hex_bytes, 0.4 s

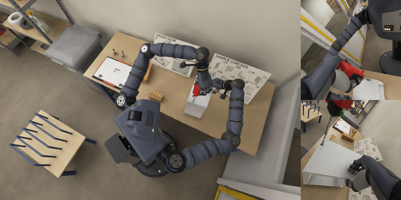R 319 1008 495, -1 100 3, -73 -3 69, 21, tips 15 29 124, 21 65 125, 4 65 125, -13 66 122, -28 68 109. L 194 835 421, 0 100 4, -21 -4 98, 32, tips 29 -24 124, 19 -74 126, 3 -68 125, -12 -62 121, -28 -83 110. Base. Camera 1282, -10 91 40, 99 11 0

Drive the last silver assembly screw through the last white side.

800800800800800800AF080080080080080080080C7F77FC800800800800800800816807831800800800D3A80F800800800800800800800800800800800800800800800800800
